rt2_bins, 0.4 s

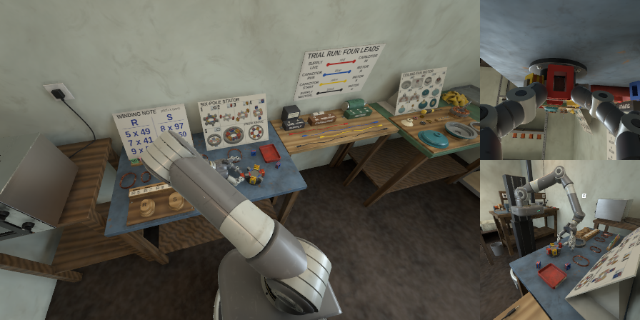R 577 29 61, 5 -78 -63, 100 8 -3, 25, tips 0 -26 175, 30 94 176, 0 22 177, -30 94 176. Base. Camera 16 142 870, 63 -13 -77, -20 -98 0

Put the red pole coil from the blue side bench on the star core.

0 128 123 128 127 127 127 239 128 128 128 128 128 128 128 128 128 128 128 128 128 128 128
